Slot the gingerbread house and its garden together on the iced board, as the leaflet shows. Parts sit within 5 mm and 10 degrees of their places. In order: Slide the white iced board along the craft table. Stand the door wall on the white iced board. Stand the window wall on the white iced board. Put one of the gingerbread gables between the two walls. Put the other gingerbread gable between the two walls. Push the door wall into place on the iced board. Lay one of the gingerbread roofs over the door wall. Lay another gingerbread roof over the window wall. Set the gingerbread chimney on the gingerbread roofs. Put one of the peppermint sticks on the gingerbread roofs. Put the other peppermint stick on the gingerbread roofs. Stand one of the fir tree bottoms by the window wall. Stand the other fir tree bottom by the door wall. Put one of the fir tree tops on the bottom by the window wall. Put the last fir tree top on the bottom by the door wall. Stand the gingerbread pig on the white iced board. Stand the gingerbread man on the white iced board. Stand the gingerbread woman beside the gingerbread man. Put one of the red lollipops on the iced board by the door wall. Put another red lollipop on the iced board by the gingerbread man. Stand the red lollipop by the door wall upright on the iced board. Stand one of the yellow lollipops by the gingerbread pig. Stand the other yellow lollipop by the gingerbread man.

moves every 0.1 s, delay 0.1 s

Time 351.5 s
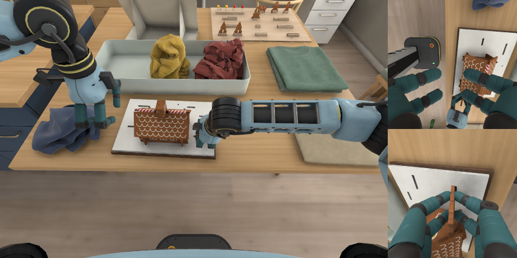C555 R508626335484592536492535407000t519492631i519508630m481509630r481493631e591564296 L450582318501600504498496600029t519522609i519477609m481478609r481522609e386537276 E500555

hold
R501499499 L501499498
hold
hold
hold
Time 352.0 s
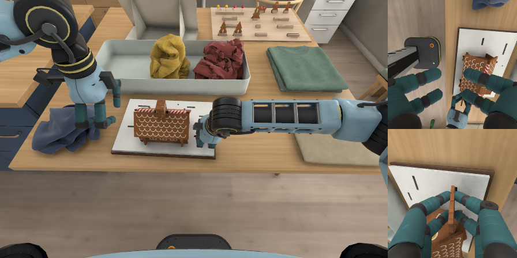C555 R508626335484592536492535407000t519492631i519508630m481509630r481493631e591564295 L450581318501600504498496600029t519522609i519477609m481478609r481522609e386537276 E500555

R500502499501500500500
R500504499502500500500
R500506498503500500500
R500507498503500501500
R500507498
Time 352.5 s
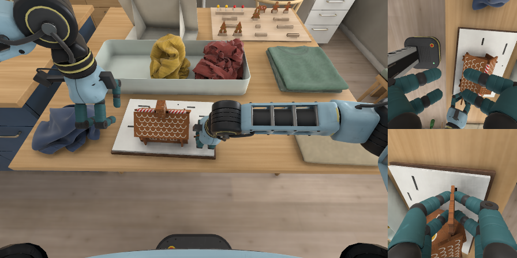C555 R508627335484591538492537407000t519492631i519508630m481509630r481493631e591565295 L450581318501600504498496600029t519522609i519477609m481478609r481522609e386537276 E500555

R500507498
R501505498501501500500
R501502497500500500500
R501500498497500500500t500513494i500479489
R501500500493500500500
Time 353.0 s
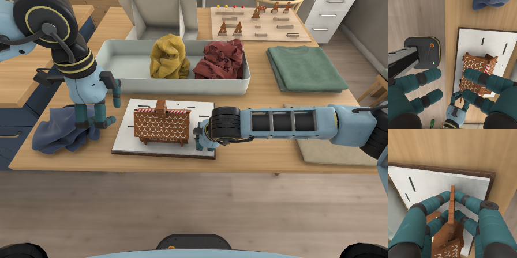C555 R508630335484591539492538408000t519492631i519508630m481509630r481493631e591567295 L450581318501600504498496600029t519522609i519477609m481478609r481522609e386537276 E500555

R501499504487500500500
R502499506482500501500
R503499508479500501500
R504499508478500501500
R501500506483501496500
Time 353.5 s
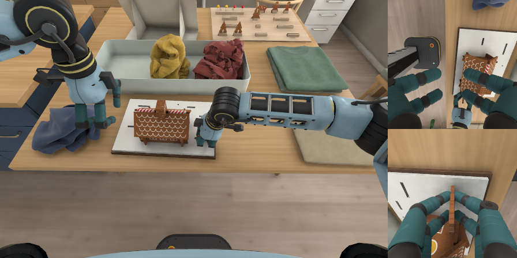C555 R509631337483597518492517402000t519492631i519508630m481509630r481493631e590566296 L450581318501600504498496600029t519522609i519477609m481478609r481522609e386537276 E500555

R498501503489501490500
R495503501495501485500
R494503500498500484500
R496503499500500489500
R498503499
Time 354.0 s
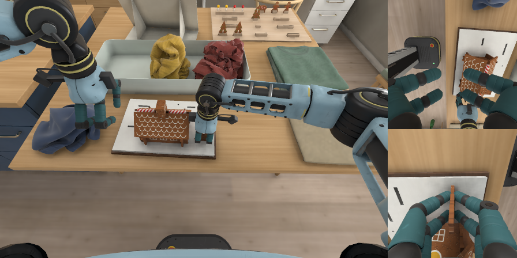C555 R508632338499600505492505400000t519492631i519508630m481509630r481493631e580564300 L450581318501600504498496600029t519522609i519477609m481478609r481522609e386537276 E500555

R500502499
hold
R501500499500500500500
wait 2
Rt500510496i500484492m500485493r500516492
R501499499t500503499i500494498m500495498r500506498
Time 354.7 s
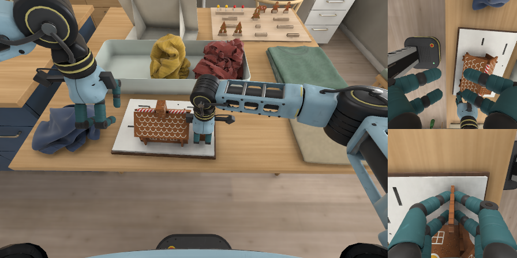C555 R507633338502600505492505400000t519492631i519509630m481509630r481492631e576564301 L450581318501600504498496600029t519522609i519477609m481478609r481522609e386537276 E500555

R500498498t500499500i500501500m500501500r500499500
R500494498t500497500i500503500m500503500r500497500
R500476499t500495500i500505500m500505500r500495500
R501456499t500486499i500514500m500514500r500486499
R504443497i500512501m500512501r500487500e508471502
R508442494t500492500i500508501m500508501r500491500e509471501
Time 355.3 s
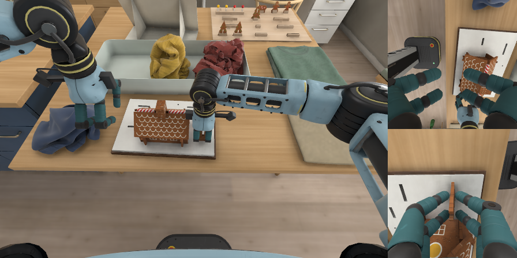C555 R507626338502600505492505400013t519485631i519514631m481515630r481487631e577561302 L450581318501600503498497600029t519522609i519477609m481478609r481522609e386537276 E500555

R518447491499499500500i500503500m500502500
R528453488
R539460484498498500500
R546465481497498499500
R550468480497497499500
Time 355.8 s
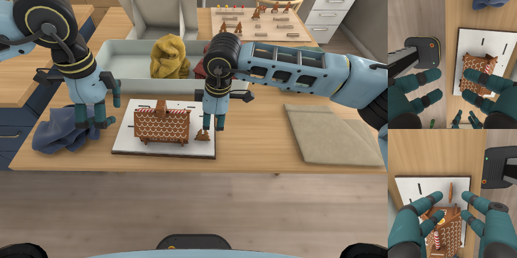C555 R515605334501600505493505400029t519477631i519522631m481522631r481478631e587551299 L450581318501600503498497600029t519522609i519477609m481478609r481522609e386537276 E500555

R551469481
R552470480497498499500
R554470480497498499500
R555470479497497499500
R552471481497497500500
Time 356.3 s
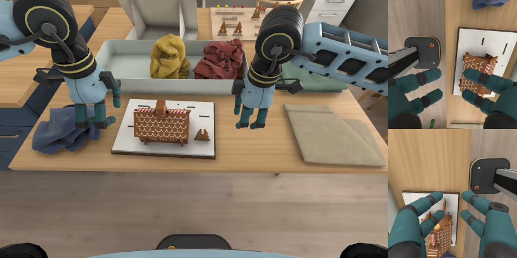C555 R536592326501600503496503400029t519477631i519523631m481522631r481478631e604547288 L450581318501600503498497600029t519522609i519477609m481478609r481522609e386537276 E500555

R537479486
R520489492
hold
L499500500
R500499499
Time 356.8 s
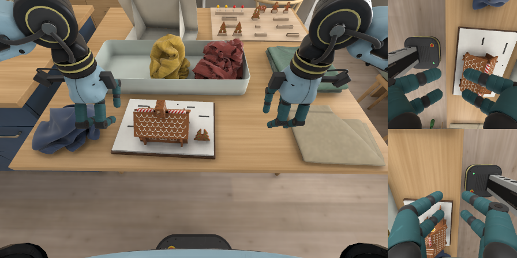C555 R550584322501600500499500400029t519477631i519523631m481522631r481478631e613545278 L450581318501600504498496600029t519522609i519477609m481478609r481522609e386537277 E500555

hold
B500499500
B502496500
B504492500
B505487500
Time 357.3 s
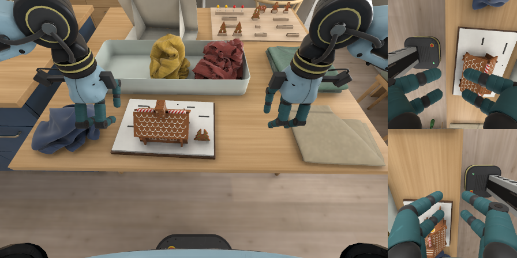C555 R550584322501600500499500400029t519477631i519523631m481522631r481478631e614545278 L450581318501600504498496600029t519522609i519477609m481478609r481522609e386537277 E500555

B507482501
B509478501
B511474500
B513469500
B515465501
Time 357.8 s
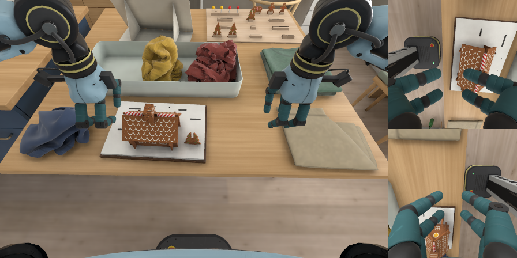C555 R550584322501600500499500400029t519477631i519523631m481522631r481478631e614545278 L450581318501600504498496600029t519522609i519477609m481478609r481522609e386537277 E500555

B516461501
B517458501
B519454501
B520451501
B521447501
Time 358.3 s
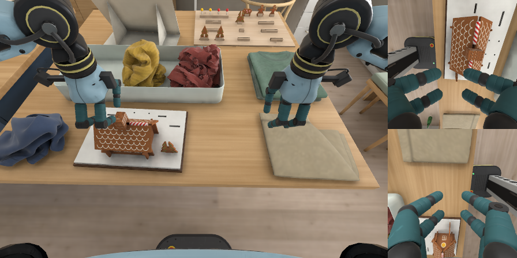C555 R550584322501600500499500400029t519477631i519523631m481522631r481478631e614545278 L450581318501600504498496600029t519522609i519477609m481478609r481522609e386537277 E500555

B523444501
B524442501
B525439501
B526437501
B527435501
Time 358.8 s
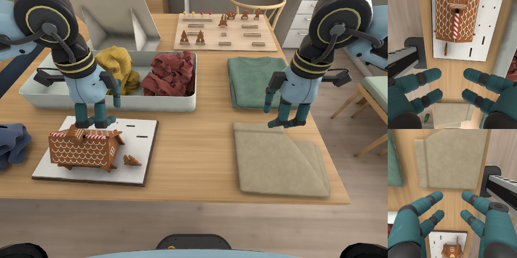C555 R550584322501600500499500400029t519477631i519523631m481522631r481478631e614545278 L450581318501600504498496600029t519522609i519477609m481478609r481522609e386537276 E500555

B527434501
B528432501
B529431502
B529430502
B529429501
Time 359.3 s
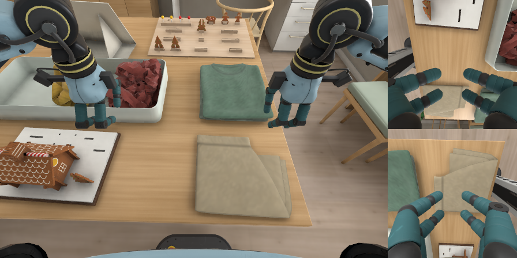C555 R550584322501600500499500400029t519477631i519523631m481522631r481478631e613545278 L450581318501600504498496600029t519522609i519477609m481478609r481522609e386537277 E500555

B529429501
B529429501
B529429501
B529430501
B529431502
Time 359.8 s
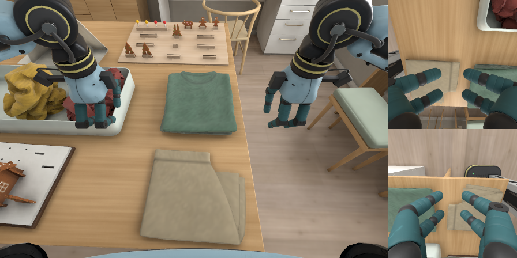C555 R550584322501600500499500400029t519477631i519523631m481522631r481478631e613545278 L450581318501600504498496600029t519522609i519477609m481478609r481522609e386537276 E500555

B528433502
B527434501
B526436501
B526438501
B525440501
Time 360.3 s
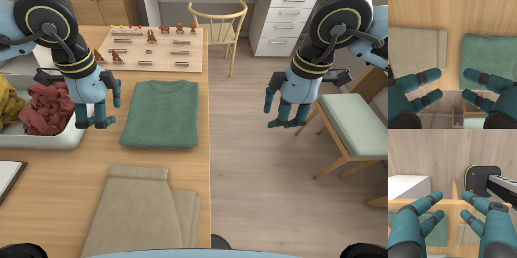C555 R550584321501600500499500400029t519477631i519523631m481522631r481478631e613545278 L450581318501600504498497600029t519522609i519477609m481478609r481522609e386537276 E500555

B524442501
B522445501
B521449501
B520452501
B519455501
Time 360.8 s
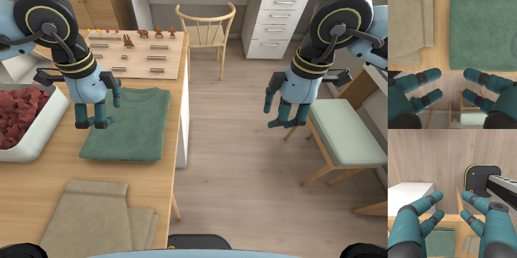C555 R550584321501600500499500400029t519477631i519523631m481522631r481478631e613545278 L450581318501600503498497600029t519522609i519477609m481478609r481522609e385537276 E500555

B517459501
B515463501
B513467501
B512471501
B510475500
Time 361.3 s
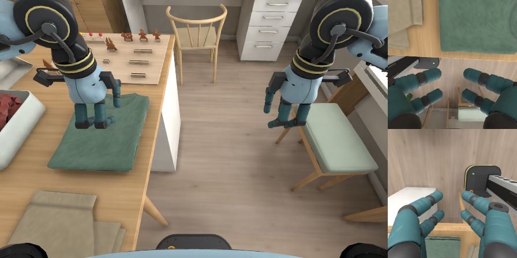C555 R550584321501600500499500400029t519477631i519523631m481522631r481478631e613545278 L450581318501600503498497600029t519522609i519477609m481478609r481522609e385537276 E500555

B509479500
B507484500
B505489500
B503493500
hold
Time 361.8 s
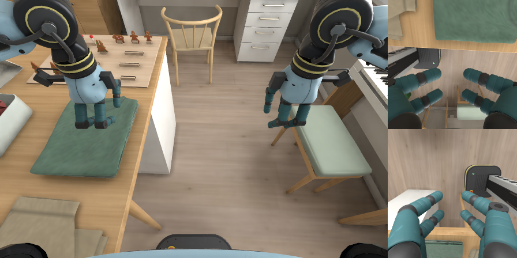C555 R550584321501600500499500400029t519477631i519523631m481522631r481478631e613545278 L450581318501600503498497600029t519522609i519477609m481478609r481522609e385537276 E500555

hold
hold
B501499501
B504498502
B508496504
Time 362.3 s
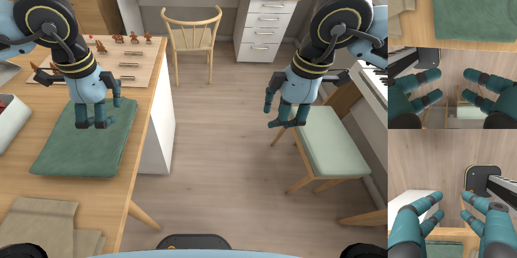C555 R550584322501600500499500400029t519477631i519523631m481522631r481478631e614545278 L450581318501600504498496600029t519522609i519477609m481478609r481522609e386537277 E500555

B513493506
B517491509
B521489511
B524487513
B528485515
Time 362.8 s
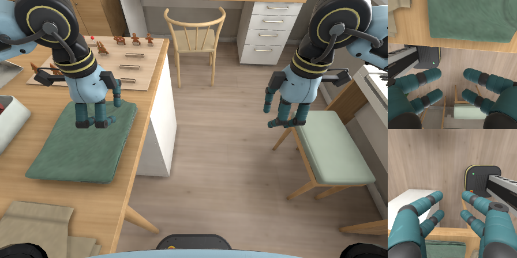C555 R550584322501600500499500400029t519477631i519523631m481522631r481478631e613545279 L450581318501600504498496600029t519522609i519477609m481478609r481522609e386537277 E500555

B532483518
B536481520
B539479521
B543478522
B546477524
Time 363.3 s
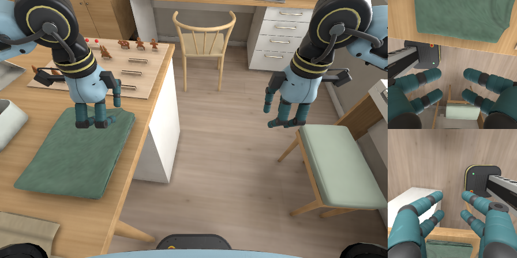C555 R550584322501600500499500400029t519477631i519523631m481522631r481478631e613545279 L450581319501600504498496600029t519522609i519477609m481478609r481522609e386537277 E500555

B548475526
B551474527
B553473528
B556472530
B558470531
